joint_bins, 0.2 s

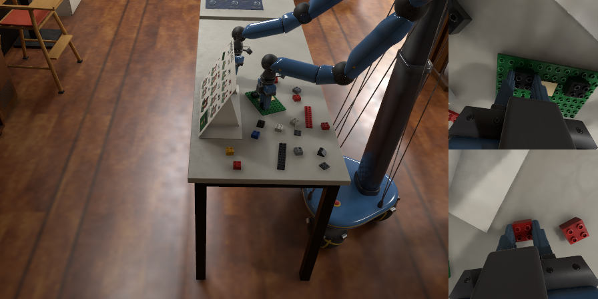R joints 6 41 32 11 -65 -51, 674 -238 19, 16 15 -98, 66 -75 -1, 31. L joints -25 21 69 0 -90 48, 518 12 27, 0 0 -100, 39 -92 0, 30. Torso joints 749. Base. Camera 776 1620 1203, -4 -74 -67, -100 2 4

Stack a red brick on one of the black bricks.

128 129 125 128 129 128 0 128 128 127 128 128 128 126 128 128 128 128
